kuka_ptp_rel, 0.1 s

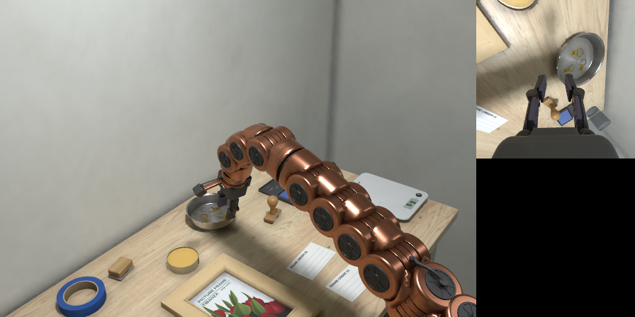R joints 8 21 2 3 -5 28 -82, 816 -160 102, 35 -12 -93, 88 -31 37, 34. Torso joints 480. Camera 62 640 872, 58 -65 -49, -77 -64 -4

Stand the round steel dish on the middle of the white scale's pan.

PTP_REL {A1 0.10, A2 0.35, A3 0.04, A4 -0.24, A5 0.09, A6 -0.05, A7 -0.18}
